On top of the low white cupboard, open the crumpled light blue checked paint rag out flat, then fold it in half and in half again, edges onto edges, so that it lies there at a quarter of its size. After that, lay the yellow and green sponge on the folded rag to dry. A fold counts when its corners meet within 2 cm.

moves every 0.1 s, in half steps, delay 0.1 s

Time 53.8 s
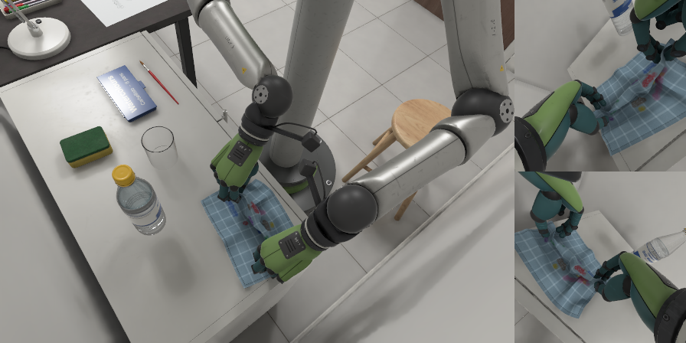C561 R496662326498600497439496421000t516544622i523556625m506556624r490543556l478542551e472606423 L515666292502600501591497541025t515472624i523432626m507432625r490460563l479460555e607616348

Lr500500502l500500502
hold
L500500500r500500501l500500502
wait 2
L502514501l500501501
L502526501
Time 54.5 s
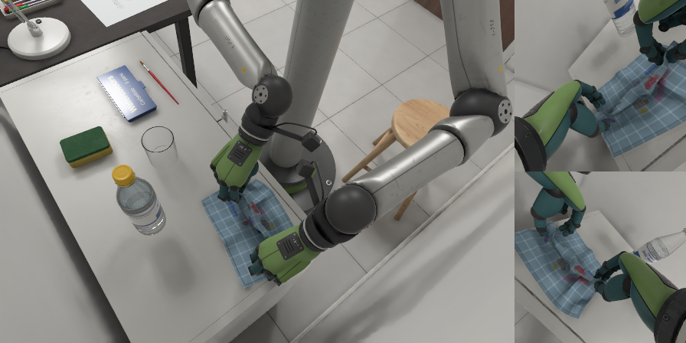C561 R496662326498600497439496421000t516544622i523556625m506556624r490543556l478542551e472606423 L515665292503600501591497541031t515476624i523430626m506430625r490460566l478460559e606616347

L502522501
hold
hold
Lt500499500i500501500m500501500
L502510501t500497500
Lt501492498i500504499m500503499r500500498l501500498
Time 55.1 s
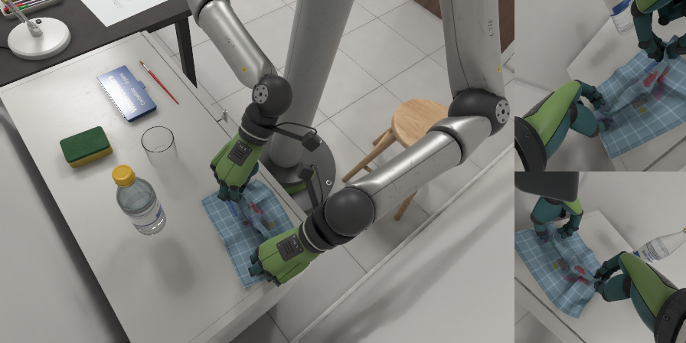C561 R496662326498600497439496421000t516544622i523556625m506556624r490543556l478542551e472606423 L514668292502600501591498541030t515476624i523431625m506431625r490460566l478461559e605617348

Lt501487497i500506499m500506498r500500497
Lt501488497i499506499r500500497l501499497
Lm500504499r500500497
Lt500496499i500503500m500503500r500500497l501499498
L502508501t500497500i500503500m500503500r500500497l500500498
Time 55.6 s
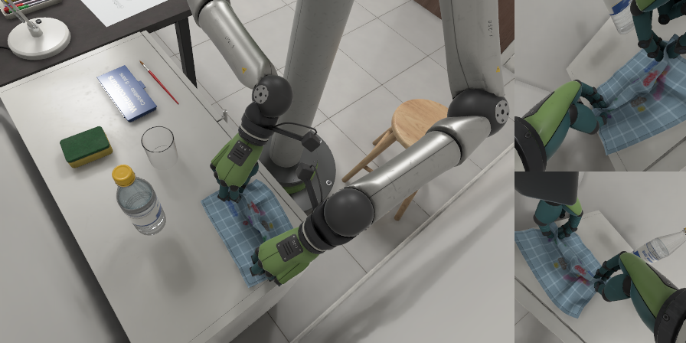C561 R496662326498600497439496421000t516544622i523556625m506556624r490543556l478542551e472606423 L514669292502600501591498541009t516462621i523438624m506438623r490460562l479460556e605617348

Lr500500497l500500498
L502508501t500497500i500502500m500503500l500500498
Li500502500r500499497l500499498
L502508501t500497499i500502500m500503500l500499498
L502506501t500497499i500502500
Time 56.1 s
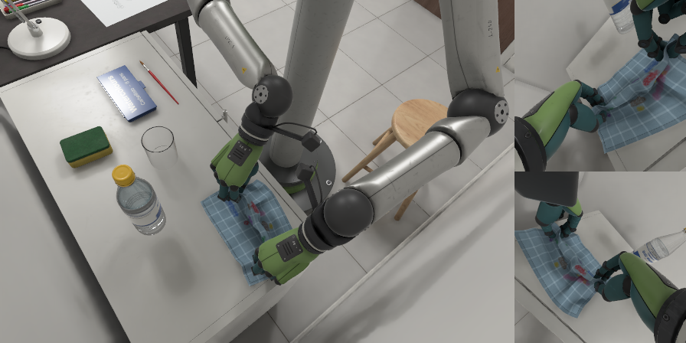C561 R496662326498600497439496421000t516544622i523556625m506556624r490543556l478542551e472606423 L514669292502600501591498541001t516458621i523443623m506442623r490459558l479459553e605617348

L502494501m500502500r500499499l500499499
L502480501t500496499i500502500
L500466500i500503500m500502499r499499499
L500464500t500496499r499499499
L500478500t500495499m500503500r500499499
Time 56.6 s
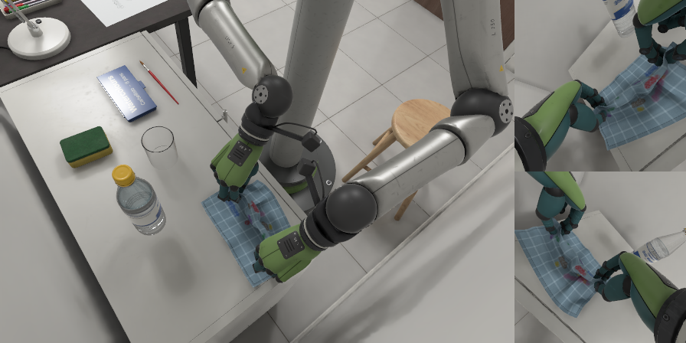C561 R496662326498600497439496421000t516544622i523556625m506556624r490543556l478542551e472606423 L515664292502600501591497541000t516458621i523443624m506444623r490458557l478458551e606616347

L500492500i499504499r500499499
L500498500
Lt500494498i499505499m499504499
Lt500493498
hold
Lt501492497i500505498
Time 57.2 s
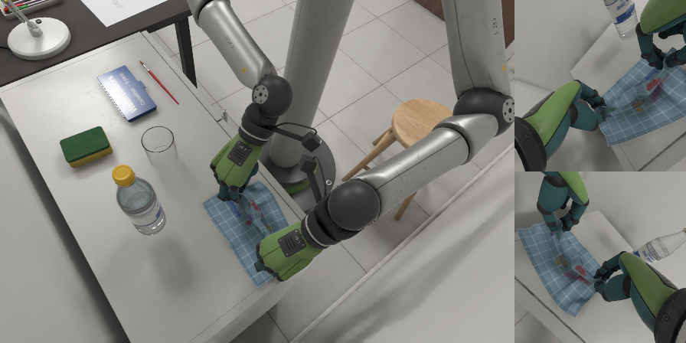C561 R496662326498600497439496421000t516544622i523556625m506556624r490543556l478542551e472606423 L515662292503600501591497541000t515458622i523444625m506445624r490457556l478458551e606615347

Lm500504498
hold
hold
hold
R507466513499498494500e472484504 L512470514502500504500
R515434529499496492500e448468505 L525438530505500506500
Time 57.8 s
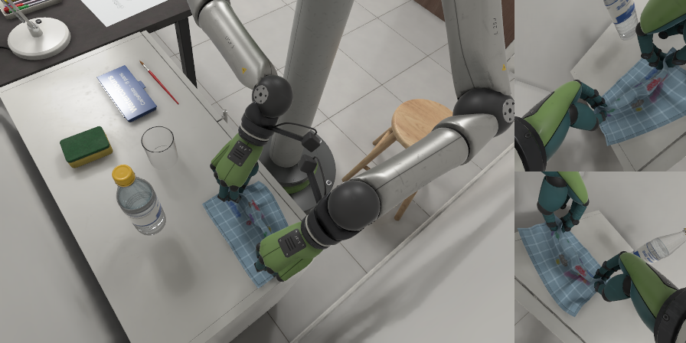C561 R496662326498600497439497421000t516544622i523556625m506556624r490543556l478542551e472606423 L515661292502600502591497541000t516458622i524445624m506445624r490457556l478458551e606615347

R519422538497494490500e447470510 L532426537507500508500
R525434540500496490500e454470510 L532438540508500506500
R535454550499498494500e465472506 L542460547505500504500
R548476562e479488507 L553480556500500503500
R554488570499498502500e491506508 L558492563500500503500
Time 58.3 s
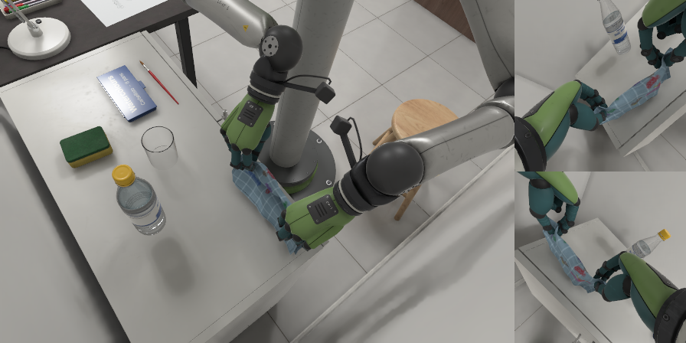C561 R504645338505600495442499419000t516544622i523556625m506556624r490543556l478542551e460598425 L524646304497600505591501541000t516458622i524445624m506445624r490457556l478458551e621607348

R554494570 L559496564500500503500
R556496569499500502500e510528510 L557498567e573454539
R552504563 L554500564500502503500e562484553
R534530541 L546516551e547506557
R515556519 L537534537
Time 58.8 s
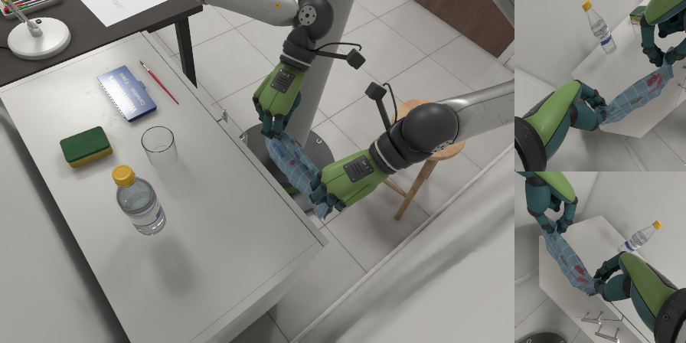C561 R517645355504600493442496419000t516544622i523556625m506556624r490543556l478542551e460603428 L540646321494600504591504541000t516458622i524445624m506445624r490457556l478458551e642596358

R504574505e516544522 L520556520
R495574496 L504572505
R479558484 L487566490
R462538471 L473550479
R451524462 L459530468
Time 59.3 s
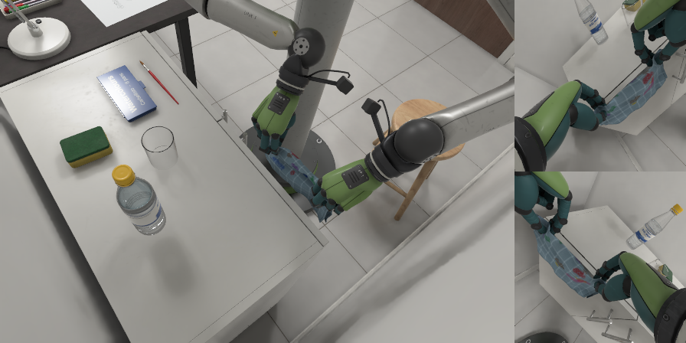C561 R516662354504600494442497419000t516544622i523556625m506556624r490543556l478542551e462612433 L541661323494600505591503541000t516458622i524445624m506445624r490457556l478458551e644603365

R446516458e486488502 L451518462
R446510458501500498500e487484497 L448508460500500497500
R446506458505500496500e489484494 L448506460501498493500
R446504458506500495500e495482491 L446504458502498491500
R447502457506500495500 L448502460502500491500
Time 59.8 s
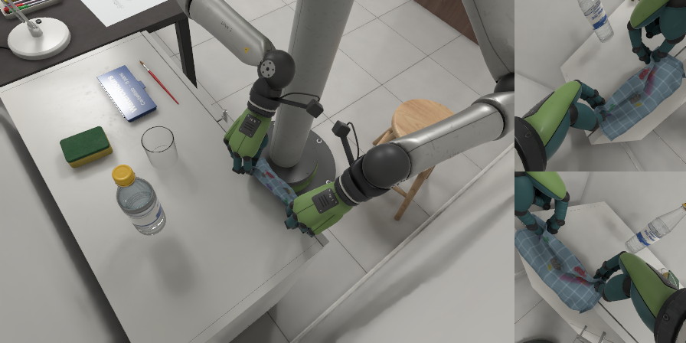C561 R501665343505600497442501419000t516544622i523556625m506556624r490543556l478542551e460609432 L528665313498600506591500541000t516458622i524445624m506445624r490457556l478458551e629613358

R449502458508500496500 L448502460502500491500
R446502458508500496500 L448502460502500491500
R446504458508500496500 L448502460502500491500
R451502462506500495500 L453502463502500491500
R470500474 L469502478502500494500
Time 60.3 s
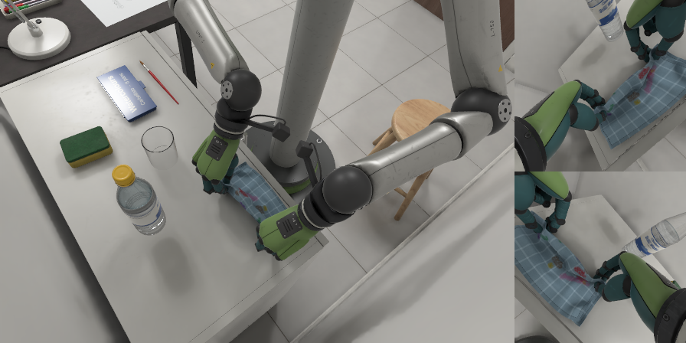C561 R487666332510599505442510419000t516544622i523556625m506556624r490543556l478542551e461605428 L514666302506599509591491541000t516458622i524445624m506446624r490457556l478458551e608618350

hold
L500500500
hold
hold
Rt500501499i500499499m500500499r500499501l501499501 Lt500498500i499500500m500499500r500501502l500501501
Rt500490502i501506501m500507501r500499503l500499503 Lt500509502i500492501m501492501r500502507l500501502
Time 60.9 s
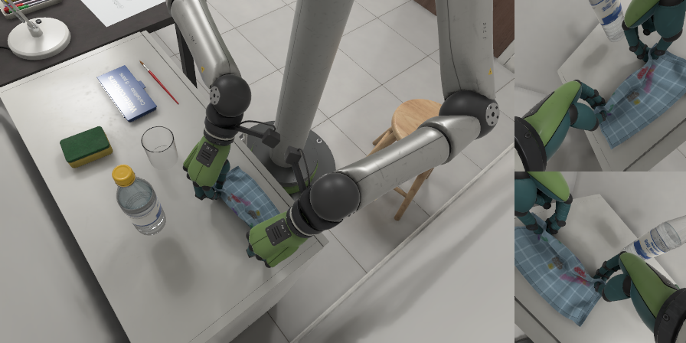C561 R485666330511599505442511419000t516544622i523556625m506556624r490543556l478542551e462603427 L511666300508599509591489541000t516458622i524445624m506446624r490457556l478458551e602619348

Rt499483503i501511501m501511502r500498508l500498504 Lt499516502i500487501m501487501r500502506l501502507
Rt500483502i500511500m500510501r500498507 Lt499516502
Rt500490501i500506500m500506500l501499505 Lm500494501r500500502
Rr500500502l501499504 Lr500500502l500500502
Rr500500502 Lr500500502
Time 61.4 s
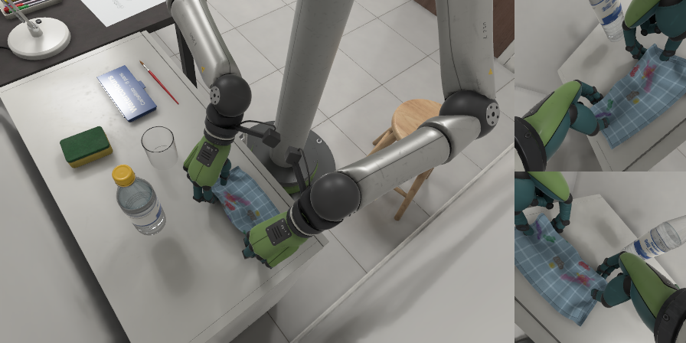C561 R485666330511599505442511419026t515526624i524568625m506568625r490540564l478540556e462603427 L511666300508599509591489541026t515474625i524432625m507433625r490460563l479460558e602619348

Rl500500501 Lr500500502
Rl500500501 Lr500500502
hold
R497500498 L497500498
R495500496 L492500494
R492500494 L487500490
